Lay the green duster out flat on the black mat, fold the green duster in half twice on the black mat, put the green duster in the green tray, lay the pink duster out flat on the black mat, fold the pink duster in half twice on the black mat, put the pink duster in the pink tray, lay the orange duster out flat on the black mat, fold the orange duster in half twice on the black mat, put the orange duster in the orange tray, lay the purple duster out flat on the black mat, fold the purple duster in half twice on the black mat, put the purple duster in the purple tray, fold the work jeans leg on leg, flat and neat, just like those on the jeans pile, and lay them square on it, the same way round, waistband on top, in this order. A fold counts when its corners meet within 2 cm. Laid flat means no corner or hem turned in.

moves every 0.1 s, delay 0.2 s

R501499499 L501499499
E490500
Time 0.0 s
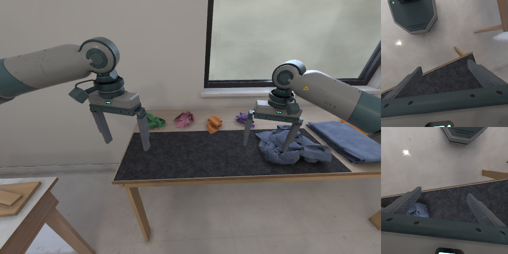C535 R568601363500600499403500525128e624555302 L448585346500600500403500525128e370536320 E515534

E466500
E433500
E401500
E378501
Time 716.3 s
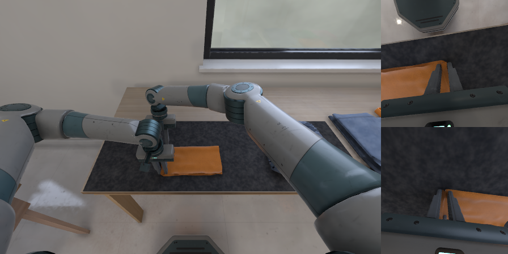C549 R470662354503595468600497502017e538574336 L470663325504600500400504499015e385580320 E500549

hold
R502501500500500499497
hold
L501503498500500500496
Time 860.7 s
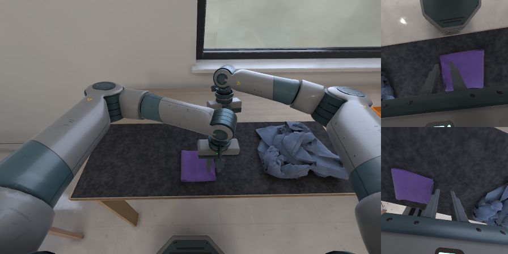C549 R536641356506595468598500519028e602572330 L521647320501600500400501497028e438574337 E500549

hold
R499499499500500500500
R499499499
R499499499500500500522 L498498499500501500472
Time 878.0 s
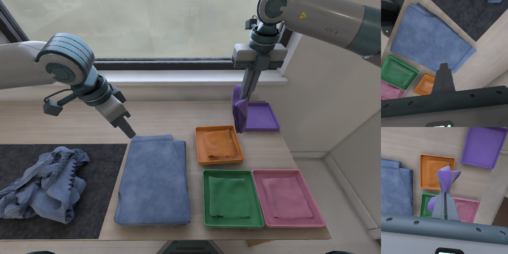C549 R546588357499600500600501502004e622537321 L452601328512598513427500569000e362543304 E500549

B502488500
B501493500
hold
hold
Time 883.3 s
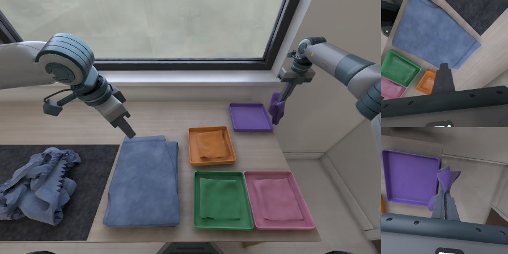C549 R616632408499600500600501499004e621560322 L452601328512598513427500569000e361543304 E500549

R490500499
R484501499
R480502498
R477503497
R476504497
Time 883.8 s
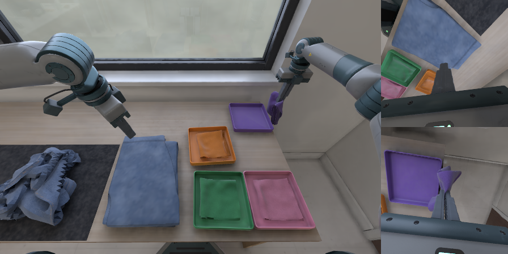C549 R612633408499600501600501499004e620561322 L452601328512598513427500569000e361543304 E500549

R477505498500500499500
R478506499500500498500
R478507500500500497500e486501509
R477507500500500496500
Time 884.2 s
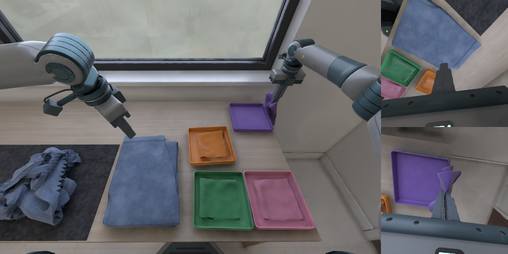C549 R605635407500600501600500499004e619562323 L452601328512598513427500569000e361543304 E500549

R478508500500500496500
R479510500500500496500
R481512499500500495500
R483513499500500494500
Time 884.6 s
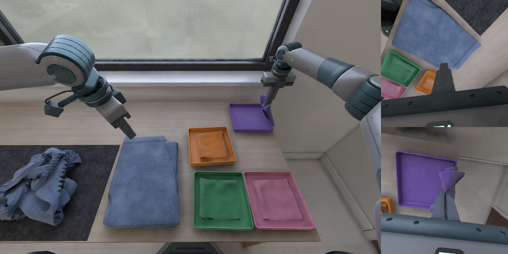C549 R599638408505600500600495499004e615563325 L452602328512598513427500569000e361543304 E500549

R484514499500500493500
R484514499500500493500
R483515499500500493500
R482514500500500492500
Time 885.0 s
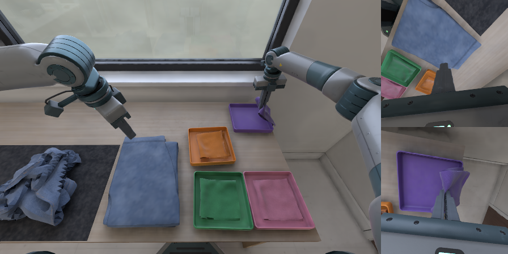C549 R593643408512599500599488499004e611565327 L452602328512598513427500569000e361543304 E500549

R480513499500500492500
R480512499500500491500
R480510499500500492500
R482510499500500491500
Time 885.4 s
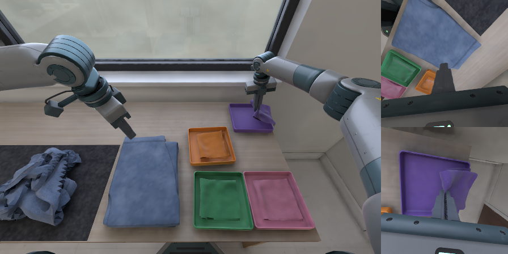C549 R587648408520598500598480499004e605567330 L452602328512598513427500569000e361543304 E500549

R483510498500500491500
R484510498501500491500
R484511498501500491500
R484512498500500492500
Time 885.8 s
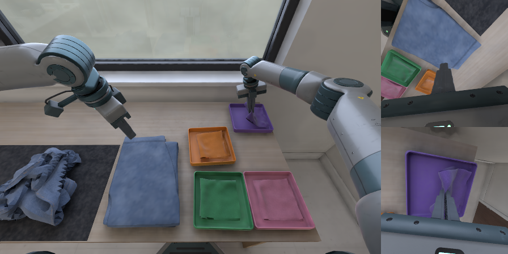C549 R582651408529596500596471499004e598568333 L452602327512598513427500569000e361543304 E500549

R485513499500500492500
R486514499500500492500
R488512499500500493500
R491509499500500495500
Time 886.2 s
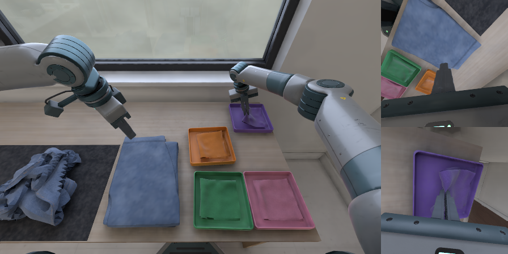C549 R577655408538593500593462499004e590571335 L452602327512598513427500569000e361543304 E500549

R495505499
hold
hold
hold
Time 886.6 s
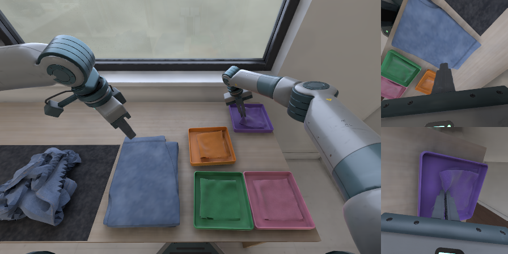C549 R575658408542591500591458499004e585573336 L452602327512598513427500569000e361543304 E500549

R500499498
hold
R500500498501500503534
R499501499501500508500
R497500499501500513500
R495498499501500516500
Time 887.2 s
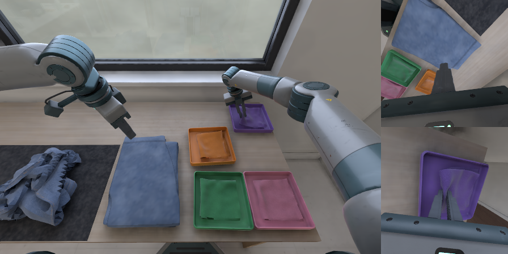C549 R574658408539592500592461499038e587573335 L452602327512598513427500569000e361543304 E500549

R494496499500500514500
hold
R497497499500500505500
hold
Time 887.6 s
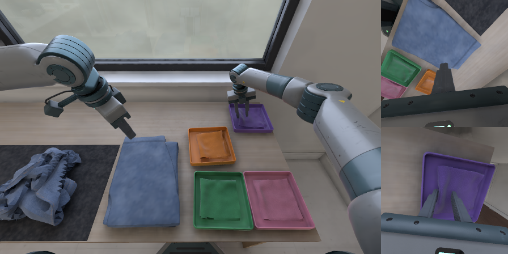C549 R572658408525597501597475499038e593573334 L452602327512598513427500569000e361543304 E500549

hold
hold
hold
hold
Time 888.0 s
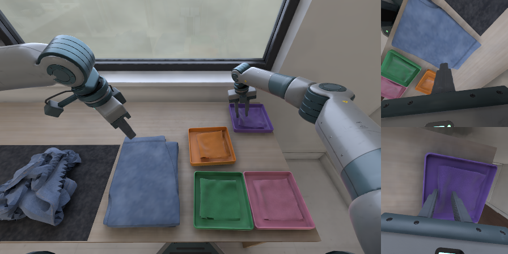C549 R572658408524597501597476499038e594573334 L452602327512598513427500569000e361543304 E500549

R501499499
hold
R502500498
hold
R501499498
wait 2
R500490499500500503500
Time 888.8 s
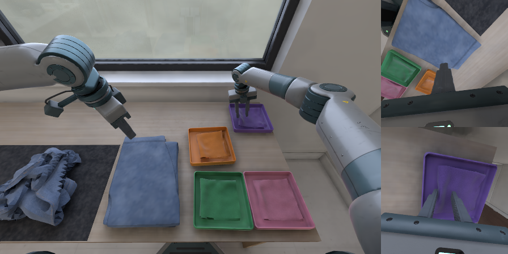C549 R573658408524597501597476499038e594573333 L452602327512598513427500569000e361543304 E500549

R500481499500499507500
R505473497500497511500
R512470493499494513500
R521473487499491512500
R527477482499490511500
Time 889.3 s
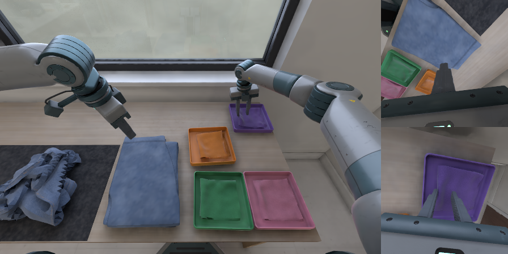C549 R573653407517599501599483501038e601570331 L452602327512598513427500569000e361543304 E500549

R531483479499489510500
R532486478499489509500
R533491475499488507500
R532494471499486504500
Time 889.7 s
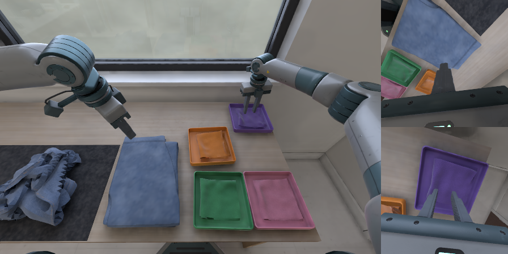C549 R581646403505600501599495511038e615567325 L452602328512598513427500569000e361543304 E500549

R532497468499485502500
R530499466499485501500
R529500464499485501500
R526501464500486500500
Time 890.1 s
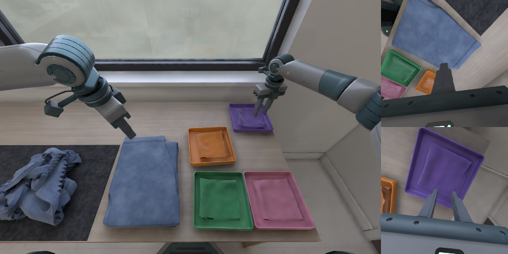C549 R591644395500600501596500526038e628567316 L452602328512598513427500569000e361543304 E500549

R521501469500488500500
R515501476500491500500
R508501485
hold
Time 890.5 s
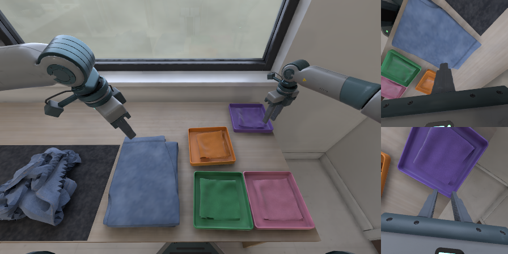C549 R599645385500600501592500540038e637566307 L452602328512598513427500569000e361543304 E500549

R501499496
hold
hold
hold
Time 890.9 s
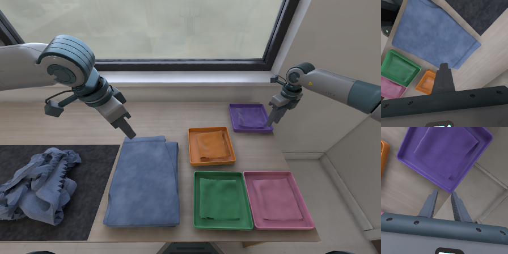C549 R601645382499600500590500543038e639566306 L452602328512598513427500569000e361543304 E500549

hold
hold
hold
R499499500
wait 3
R499499504500504501512
R498499509500508502500
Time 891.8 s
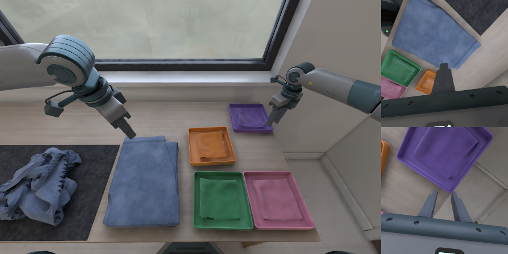C549 R601645382499600500590500543038e638566306 L452602328512598513427500569000e361543304 E500549

R496501515499514503500
R495504519499518503500
R493508521499521503500
R493511520499523503500
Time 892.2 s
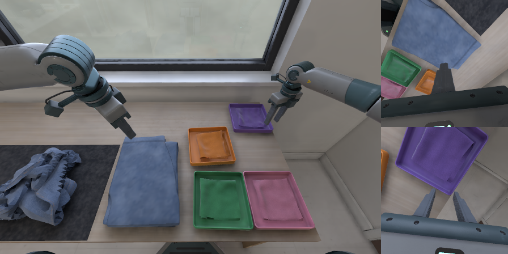C549 R600646386497600500595503532050e635567309 L452602328512598513427500569000e361543304 E500549

R493514519499523504500
R494516518500522504500
R493519516500516503500
R493522513
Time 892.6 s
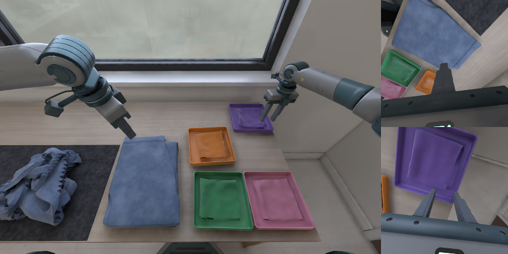C549 R598650392493600499599508507050e630570313 L452602328512598513427500569000e361543304 E500549

R494524509
R496525505
R498522502
R500518499
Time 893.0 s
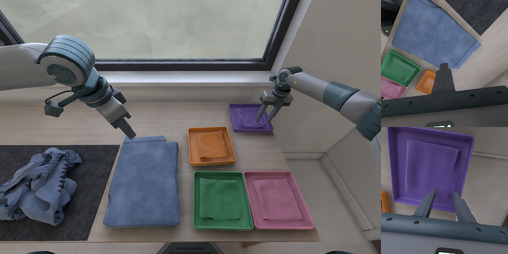C549 R596658396491600500600509500050e625574316 L452602328512598513427500569000e361543304 E500549

R500511499
hold
hold
R500504499
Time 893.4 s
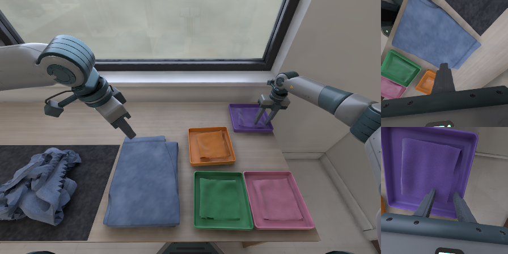C549 R596662397491600500600509500050e625576317 L452602328512598513427500569000e361544304 E500549

R500504499500500500500
hold
hold
hold
R502504499500500501492
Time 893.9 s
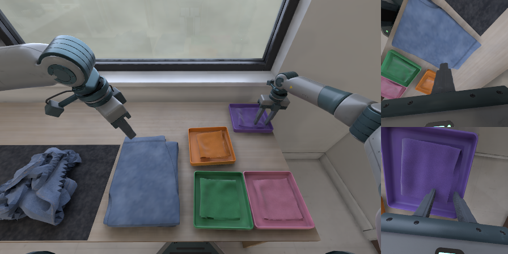C549 R596662397492600500600508499050e624576317 L452602328512598513427500569000e361544304 E500549

R504504499
hold
hold
hold
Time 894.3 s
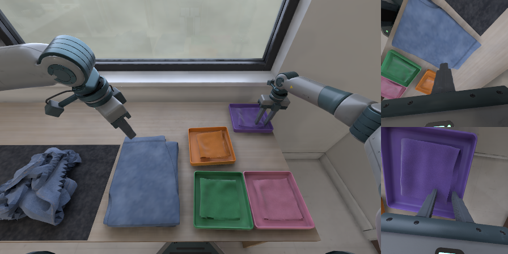C549 R597662397491600501600509499041e625576317 L452602328512598513427500569000e361544304 E500549

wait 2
R504504498500500499492
R505504498
hold
R504503498499500499500
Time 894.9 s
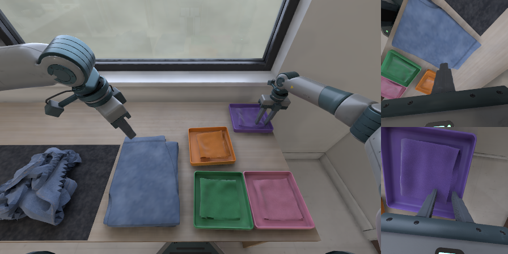C549 R597662397492600501600508499033e625576316 L452602328512598513427500569000e361544304 E500549

hold
hold
hold
hold
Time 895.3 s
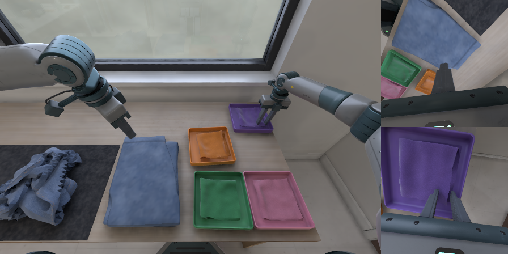C549 R598662397493600500600507499033e625576317 L452602328512598513427500569000e361544304 E500549

hold
hold
R503504497500500500495
R504504497500500501500
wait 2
